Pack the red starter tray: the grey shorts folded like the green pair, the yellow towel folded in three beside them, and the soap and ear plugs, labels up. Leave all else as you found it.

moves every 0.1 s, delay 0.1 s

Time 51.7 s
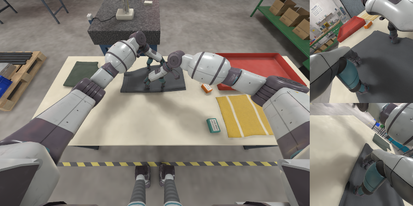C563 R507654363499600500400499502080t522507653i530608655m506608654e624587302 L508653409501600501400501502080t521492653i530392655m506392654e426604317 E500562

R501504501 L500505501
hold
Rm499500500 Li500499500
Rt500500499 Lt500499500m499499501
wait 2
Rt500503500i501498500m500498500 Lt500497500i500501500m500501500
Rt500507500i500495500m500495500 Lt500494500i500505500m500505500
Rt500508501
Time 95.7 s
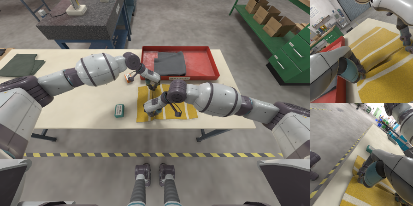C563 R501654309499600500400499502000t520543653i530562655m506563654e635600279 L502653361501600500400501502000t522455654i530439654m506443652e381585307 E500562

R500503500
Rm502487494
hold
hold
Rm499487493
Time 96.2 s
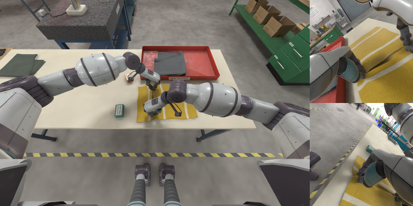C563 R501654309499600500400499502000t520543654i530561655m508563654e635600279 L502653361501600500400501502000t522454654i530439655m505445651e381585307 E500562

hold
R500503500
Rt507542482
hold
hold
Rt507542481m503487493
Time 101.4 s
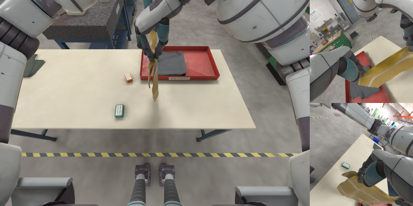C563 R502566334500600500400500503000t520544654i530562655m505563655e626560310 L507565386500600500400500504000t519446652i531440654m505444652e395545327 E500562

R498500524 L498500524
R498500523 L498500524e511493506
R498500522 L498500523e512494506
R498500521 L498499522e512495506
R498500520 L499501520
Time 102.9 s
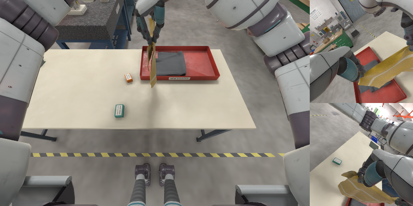C563 R501566358500600500400500503000t520544654i530562655m505563655e618558317 L506565410500600500400500504000t519446652i531440654m505444652e411542334 E500562

hold
hold
hold
hold
hold
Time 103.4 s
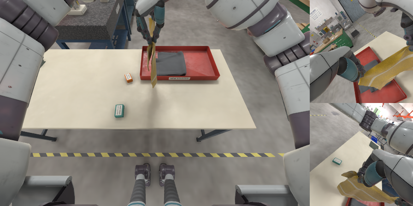C563 R501566359500600500400500503000t520544654i530562655m505563655e618558317 L506565410500600500400500504000t519446652i531440654m505444652e411542334 E500562

hold
hold
hold
hold
hold
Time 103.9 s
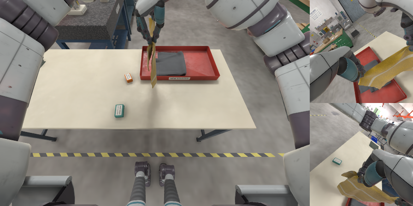C563 R501566358500600500400500503000t520544654i530562655m505563655e618558317 L505565410500600500400500504000t519446652i531440654m505444652e411542334 E500562

hold
hold
hold
B502497500
B504493500
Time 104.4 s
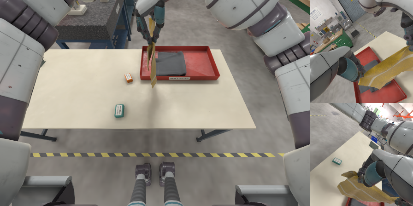C563 R501566359500600500400500503000t520544654i530562655m505563655e618558317 L506565410500600500400500504000t519446652i531440654m505444652e411542334 E500562

B507488500
L502501501499500500500 B510483500
B512479500
B514475500
B516472500
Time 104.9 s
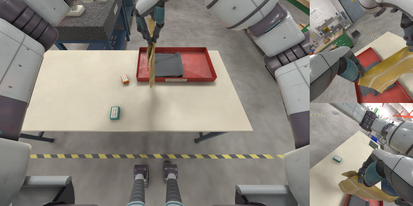C563 R501566358500600500400500503000t520544654i530562655m505563655e617558316 L505565410500600500400500504000t519446652i531440654m505444652e409542333 E500562

B518469500
L501500501 B520466500
B521464500
B522462501
B522461500
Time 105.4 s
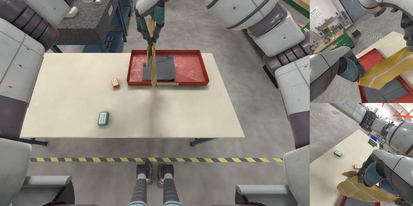C563 R501566359500600500400500503000t520544654i530562655m505563655e616558316 L505565410500600500400500504000t519446652i531440654m505444652e409542333 E500562

B523460500
B523460500
B523461501
B522462500
B522463500
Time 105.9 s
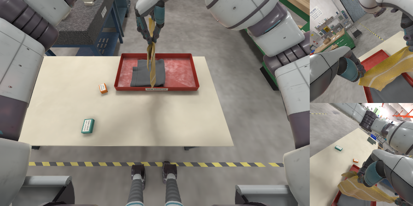C563 R501566359500600500400500503000t520544654i530562655m505563655e616558315 L505565410500600500400500504000t519446652i531440654m505444652e409542333 E500562

B521464500
B519466500
B517469500
B516473500
B514477500
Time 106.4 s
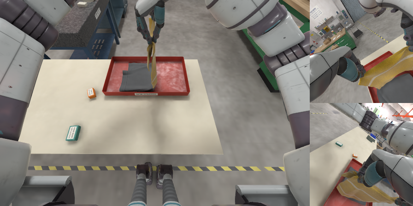C563 R501566358499600500400499503000t520544654i530562655m505563655e616558316 L505565410500600500400500504000t519446652i531440654m505444652e409542333 E500562

B511481500
B509484500
B507488500
B504493500
hold
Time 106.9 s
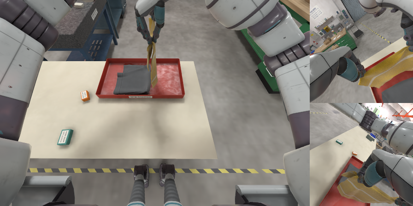C563 R501566358499600500400499503000t520544654i530562655m505563655e617558316 L505565410500600500400500504000t519446652i531440654m505444652e410542334 E500562

hold
hold
hold
hold
hold
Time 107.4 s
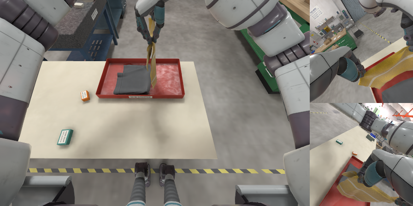C563 R501566359500600500400500503000t520544654i530562655m505563655e618558317 L505565410500600500400500504000t519446652i531440654m505444652e411542334 E500562

hold
hold
hold
hold
hold
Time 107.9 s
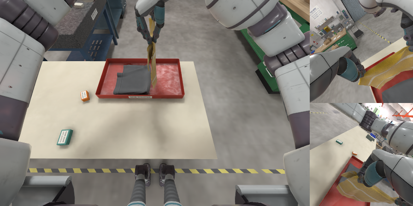C563 R501566359500600500400500503000t520544654i530562655m505563655e618558317 L505565410500600500400500504000t519446652i531439654m505444652e411542334 E500562

hold
hold
hold
hold
hold
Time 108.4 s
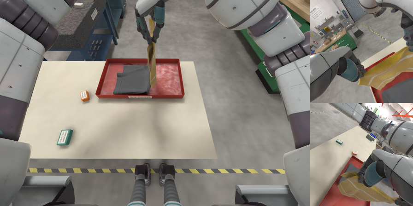C563 R501566359500600500400500503000t520544654i530562655m505563655e618558317 L505565410500600500400500504000t519446652i531439654m505444652e411542334 E500562

hold
hold
hold
hold
hold
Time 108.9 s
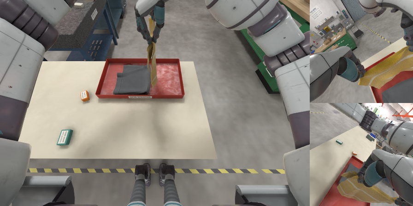C563 R501566359500600500400500503000t520544654i530562655m505563655e618558317 L505565410500600500400500504000t519446652i531439654m505444652e411542334 E500562

hold
hold
hold
hold
hold
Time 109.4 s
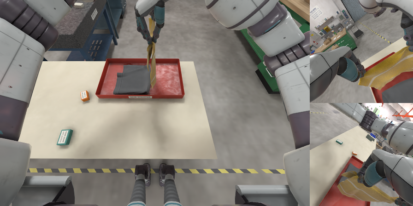C563 R501566359500600500400500503000t520544654i530562655m505563655e618558317 L505565410500600500400500504000t519446652i531439654m505444652e411542334 E500562

hold
hold
hold
hold
hold
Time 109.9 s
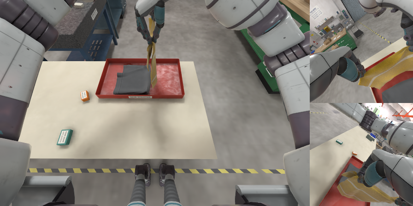C563 R501566359500600500400500503000t520544654i530562655m505563655e618558317 L505565410500600500400500504000t519446652i531439654m505444652e411542334 E500562

hold
hold
hold
hold
hold
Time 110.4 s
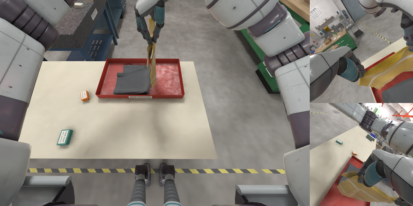C563 R501566359500600500400500503000t520544654i530562655m505563655e618558317 L505565410500600500400500504000t519446652i531439654m505444652e411542334 E500562

hold
hold
R500505501 L500505501
R500511503 L500511502
R501515504 L501515503
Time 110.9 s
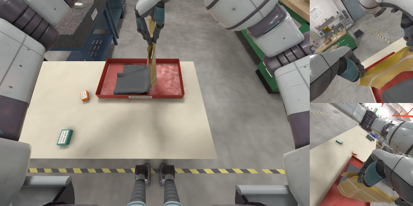C563 R501567359500600500400500503000t520544654i530562655m505563655e618559317 L505566410500600500400500504000t519446652i531439654m505444652e411542334 E500562

R502515504 L502516504
R502516504 L502517504
R503517504 L503518503
R503518503 L503517503
R504519502 L504518502
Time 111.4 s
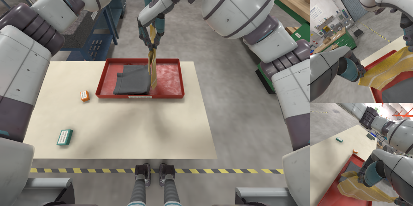C563 R502575361500600500400500503000t520544654i530562655m505563655e619563315 L506575412500600500400500504000t519446652i531439654m505444652e412546334 E500562

R506519501 L505519501
R509518501 L508519501e503506500
R513518500 L512518500
R517518500 L516518500
R519518500 L519518499
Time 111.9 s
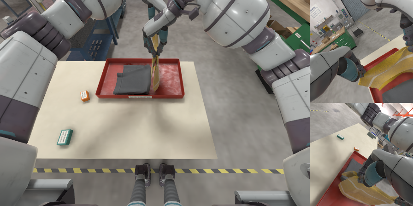C563 R507585361500600500400500503000t520544654i530562655m505563655e622568311 L511584412500600500400500504000t519446652i531439654m505444652e414550334 E500562

R520518500 L520518500
R519518500e516504487 L520518500
R519518500 L519518500
R519518500 L520518499
R520517500 L520517499e512505502
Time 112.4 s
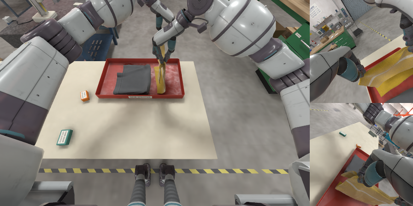C563 R517594361500600500400500503000t520544654i530562655m505563655e630571303 L521594412500600499400500504000t519446652i531439654m505444652e421555335 E500562

R520517500 L519518499501500500500
R519517500 L519517500
R518517500 L518517500
R518518500 L518517500
R518517500 L518517499
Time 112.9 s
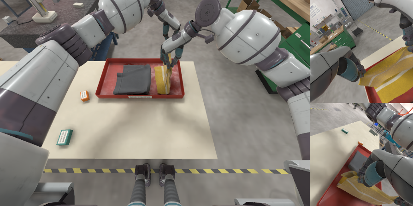C563 R526603360500600500400500503000t520544654i530562655m505563655e636575296 L531603412500600500400500504000t519446652i531439654m505444652e428559336 E500562

R517516500 L517516499
R516515500 L516515500
R515514500 L515514500
R514514500 L514514500
R513512500 L513513500e511503500
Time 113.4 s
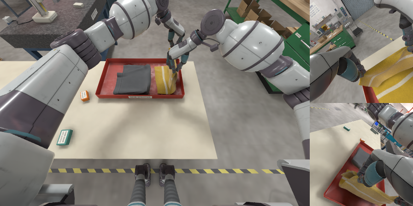C563 R535611360500600500400500503000t520544654i530562655m505563655e641577289 L539611411500600500400500504000t519446652i531439654m505444652e435563337 E500562

R512512500 L511512500e510502500
R511511500 L512510499e509503500
R509510499 L510510499e509504500
R508508499 L508508500e507503500
R505504500 L505503500
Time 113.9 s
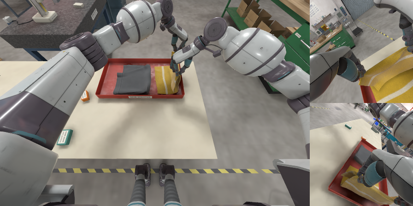C563 R541617360500600500400500503000t520544654i530562655m505563655e644578285 L545617411500600500400500504000t519446652i531439654m505444652e441565337 E500562

hold
L500500500
hold
hold
hold
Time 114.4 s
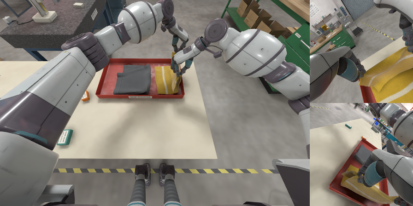C563 R542618360500600500400500503000t520544654i530562655m505563655e645578284 L546618411500600500400500504000t519446652i531439654m505444652e442565337 E500562

hold
hold
hold
hold
hold
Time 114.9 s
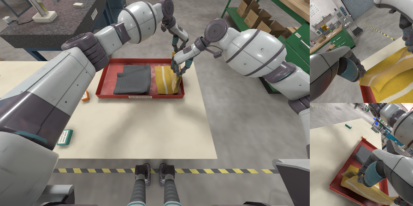C563 R542618360500600500400500503000t520544654i530562655m505563655e645578284 L546618411500600500400500504000t519446652i531439654m505444652e442565337 E500562

hold
hold
hold
hold
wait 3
R502500500500500498500 L502496500500500499500
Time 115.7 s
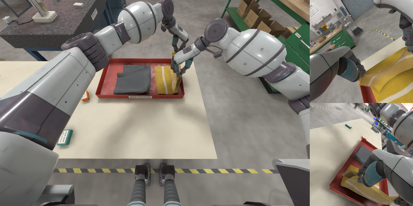C563 R542618360500600500400500503000t520544654i530562655m505563655e645578284 L546618411500600500400500504000t519446652i531439654m505444652e442565337 E500562

R504500500500501497500 L505492500500500497500
R505499500500500497500 L506488500500500497500
R504500500500500497500 L505488499500500497500
R503500500500500496500 L503488499500500496500
R501501500500500496500 L501490500500500496500
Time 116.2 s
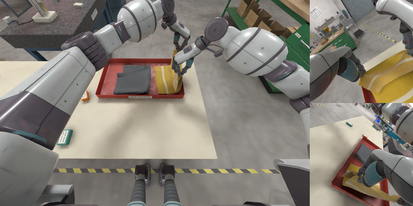C563 R544618360505600500400504504000t520544654i530561655m505562655e645577285 L548613411504600500400504504000t519446652i531439654m505444652e442565337 E500562

R499501500500500496500 L499490500500500496500
R497503501500500495500 L497490500500500495500
R495506500500500495500 L492493500499500495500
R493508500499500495500 L488498501499500496500
R494509500499500496500 L488502501500500496500
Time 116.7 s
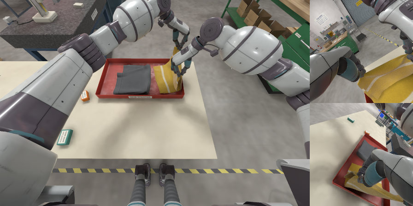C563 R543620360512599500401512504000t520544654i530561655m505562654e643577288 L546608411512599499401512504000t519446652i531439654m505444652e438566336 E500562

R495508500500500496500 L491506500500500496500
R497507500501501496500e496498506 L493509500500500496500
R497506500500500496500e496497506 L495511500500500496500e492509496
R497505500500500497500 L495513500500500496500
R497505500500500497500 L496512500500500497500
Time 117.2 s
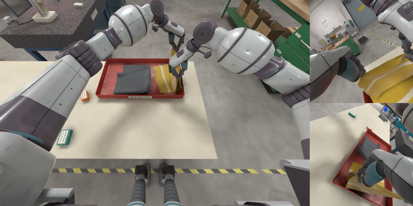C563 R541624360519598499402519504000t520544654i530561655m505562654e640577291 L543612411519598499402519504000t519446652i531439654m505444652e433571334 E500562

L498509500
L500503500
hold
hold
hold
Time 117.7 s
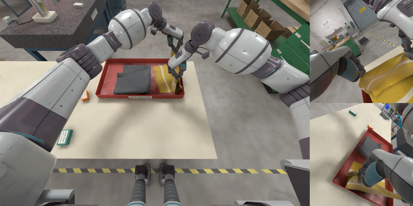C563 R541625360521598499402521504000t520544654i530561655m505562654e639577292 L542615411521598499402521504000t519446652i531439654m505444652e432574333 E500562

hold
hold
hold
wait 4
R499496499 L500497500
R499491499 L499494499
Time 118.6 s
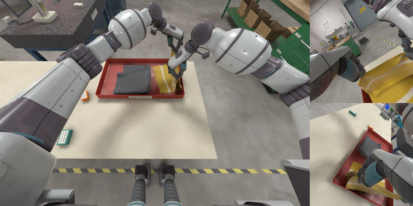C563 R541625360521598499402521504000t520544654i530561655m505562654e639577292 L542615411521598499402521504000t519446652i531439654m505444652e432574333 E500562

R499486499 L499490499
R498484498 L498490498
R496482498 L497488498
R495480498 L496488499
R494479499 L496487500
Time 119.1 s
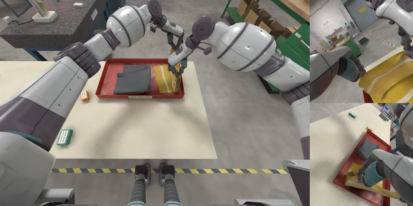C563 R540618359521598499402521504000t520544654i530561655m505562654e639575293 L541610410521598499402521503000t519446652i531439654m505444652e430572333 E500562

R493479499 L496487500
R491479500 L494486500
R490480499 L492487500
R489481500 L490488500e491492500
R488483500 L490490500
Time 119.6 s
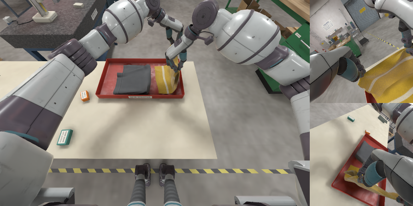C563 R536607359521598499402521504000t520544654i530561655m505562654e637572297 L538604410521598499402521504000t519446652i531439654m505444652e428569334 E500562

R487485500 L491490500
R488487500 L491494500
R490489500500500501500 L492494501
R492491500 L493495501
R495496500
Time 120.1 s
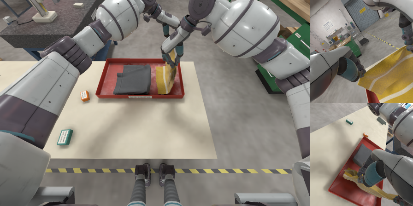C563 R530600359521598499402521504000t520544654i530561655m505562654e633569302 L534599411521598499402521504000t519446652i531439654m505444652e424567334 E500562

Re500496502
hold
hold
L500499500
hold
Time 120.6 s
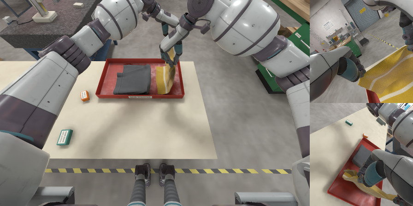C563 R528599359521598499402521504000t520544654i530561655m505562654e632568303 L533599411521598499402521504000t519446652i531439654m505444652e423567333 E500562

hold
hold
hold
hold
hold
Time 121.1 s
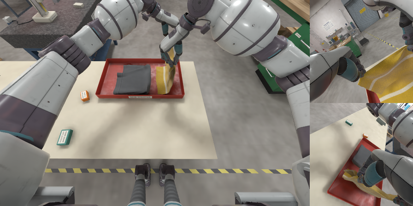C563 R528599359520598499402520504000t520544654i530561655m505562654e632568303 L533598411521598499402521504000t519446652i531439654m505444652e423567333 E500562

hold
hold
hold
hold
hold
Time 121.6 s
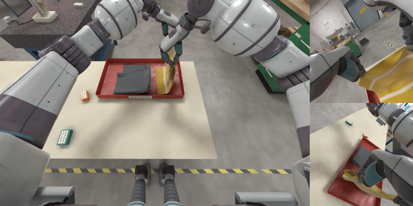C563 R528599359520598499402520504000t520544654i530561655m505562654e632568303 L533598411521598499402521504000t519446652i531439654m505444652e423567333 E500562

hold
R503502500 L503502500
R506505500500500499500 L506505500500500499500
R508508499 L508508500
R508509499500500499500 L508508500500500499500
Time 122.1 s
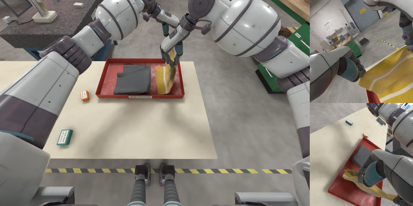C563 R530600359521598499402521504000t520544654i530561655m505562654e633568302 L534599411521598499402521504000t519446652i531439654m505444652e424568334 E500562

R508509500500500498500 L509508500500500499500
R509510500 L509509500500499498500
R510511500500499498500 L510510500
R511512500 L510511500500500499500
R511511500500500499500 L513511500
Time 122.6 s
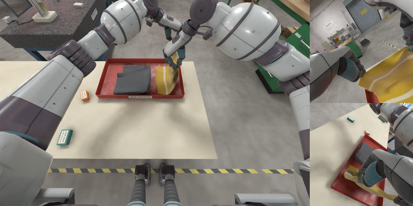C563 R534605359523597499403524503000t520544654i530561655m505562654e635570299 L538604410524597499403524503000t519446652i531439654m505444652e427571333 E500562

R513512500500500498500 L513513500500500498500e508505500
R512512500500500498500 L512513499
R510513500500500498500 L508512499501500498500
R502513500 L501512500
R494512500500500498500 L493512500500500498500
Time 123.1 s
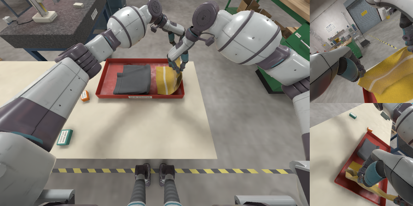C563 R540611359526597499404526503000t520544654i530561655m505562654e638571296 L544610410526597499403526503000t519446652i531439654m505444652e431574333 E500562

R488510500 L488510501
R487509500500500498500 L486509500500500498500
R487507500 L487507500
R487506500500500499500 L488506500500500499500
R488505500501500499500 L489504500500500499500
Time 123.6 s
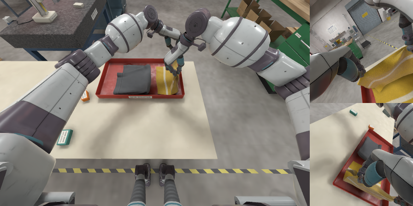C563 R536616359529596499404529503000t520544654i530561655m505562654e634574299 L540615410529596499404529503000t519446652i531439654m505444652e428578331 E500562

R488505500501500498500 L488504500
R488503500 L489503500500500499500
R490502500500500499500 L490502500
R494501500 L493502500499500499500
hold
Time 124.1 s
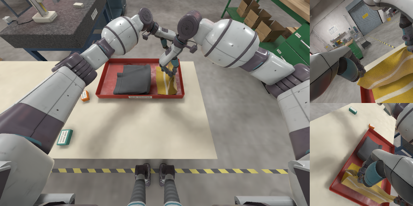C563 R530618359531595499405531503000t520544654i530561655m505562654e630575302 L534617410530595499405530503000t519446652i531439654m505444652e424581329 E500562

hold
hold
hold
hold
hold
hold
